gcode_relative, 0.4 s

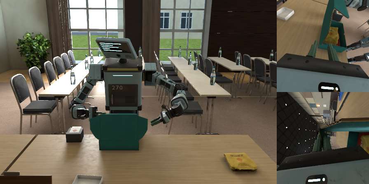R 515 -122 273, 41 90 11, 28 -1 -96, 8. L 556 234 223, -1 -87 -50, -100 1 1, 33. Base. Camera 2158 99 941, -96 2 -29, 2 100 1

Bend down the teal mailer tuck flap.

T1 G91 G1 X1.9 Y0.5 Z-5.4 A0.3 B-7.1 C-0.2 S7.8
